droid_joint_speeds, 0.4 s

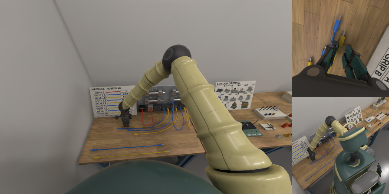R joints 109 -13 40 97 -65 -33 -10, 590 228 36, -1 6 -100, 99 13 0, 24. Torso joints 757. Head 6 43. Camera 133 8 811, 73 7 -68, 10 -100 0

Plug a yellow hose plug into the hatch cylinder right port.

[-0.01, -0.01, -0.01, -0.01, 0.00, 0.01, 0.00, 0.79, 0.000, 0.00, 0.00]
